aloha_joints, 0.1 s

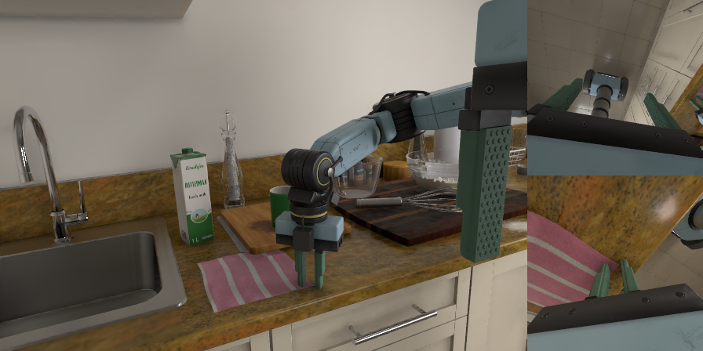R joints 45 76 -60 102 -103 79 -20, 384 -453 13, 1 -1 -100, -70 71 -1, 21. L joints 104 6 -88 74 102 -97 68, 470 -18 258, 0 0 -100, 0 -100 0, 110. Torso joints 358. Camera 645 46 343, -34 -91 -22, -93 36 -6
[1.809, 0.110, -1.537, 1.284, 1.783, -1.694, 1.191, 1.00, 0.793, 1.321, -1.043, 1.773, -1.802, 1.377, -0.348, 0.19, 0.358]

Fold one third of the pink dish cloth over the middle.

[1.809, 0.106, -1.538, 1.277, 1.783, -1.694, 1.188, 1.00, 0.793, 1.310, -1.045, 1.745, -1.796, 1.375, -0.368, 0.11, 0.358]
